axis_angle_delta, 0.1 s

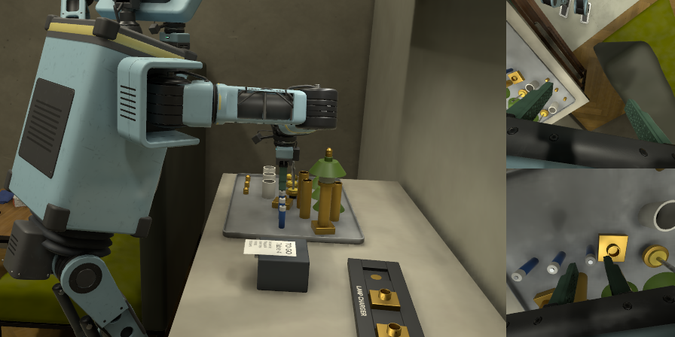R 496 -131 912, 0 0 -100, 67 74 0, 40. L 353 249 1213, 0 0 -100, 0 100 0, 110. Base. Camera -516 -1195 1382, 62 73 -28, 77 -64 4

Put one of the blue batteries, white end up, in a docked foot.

right position: 0.0 0.0 -0.6; rotation: 0.11 -0.96 -0.25 0.1; gripper: 3.4
left position: 0.0 0.0 0.0
base: 0.0 0.0 0.0
